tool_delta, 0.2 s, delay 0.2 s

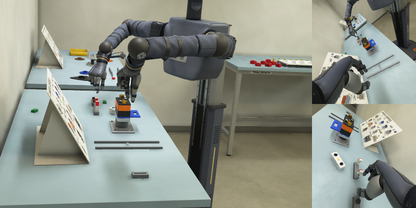R -246 537 2154, 1 100 0, -27 0 -96, 25, tips 15 19 124, 15 74 125, 6 43 74, -10 40 66, -21 39 59. L -59 403 1537, 0 100 0, 30 0 -96, 26, tips 14 -26 124, 24 -67 125, 6 -67 125, -10 -40 66, -22 -39 60. Base. Camera 1490, 2 27 96, 100 -8 0

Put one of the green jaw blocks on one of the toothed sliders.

R485412525500499460504t500498501i500503501m500500501r500500500l499500500 L500500499500500500501t500500500i500500500m500500500r500500500l500500500 B500500500
